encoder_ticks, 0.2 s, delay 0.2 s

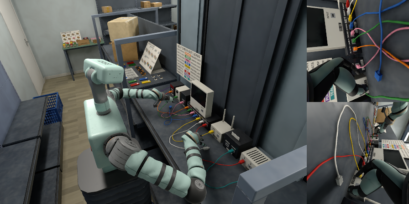R joints 50 49 -60 112 41 -57 7, 513 -96 60, 68 -18 -71, 25 97 0, 17, tips 12 19 104, 13 60 105, 6 36 62. L joints 25 64 -30 110 40 -71 23, 522 388 70, 36 61 -71, -86 51 0, 21, tips 13 -16 104, 13 -62 105, 6 -37 62. Torso joints 387. Base. Camera -13 -774 882, 27 80 -53, 93 -36 -7
2614,2603,1371,3326,2519,1403,2131,17,12,19,104,13,60,105,6,36,62,2336,2776,1709,3300,2504,1235,2310,21,13,-16,104,13,-62,105,6,-37,62,387,0,0,2048

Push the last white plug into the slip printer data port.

2583,2585,1351,3246,2464,1504,2070,17,13,18,104,13,60,105,6,36,62,2336,2776,1709,3301,2504,1235,2311,20,13,-16,104,13,-62,105,6,-37,62,387,0,0,2048
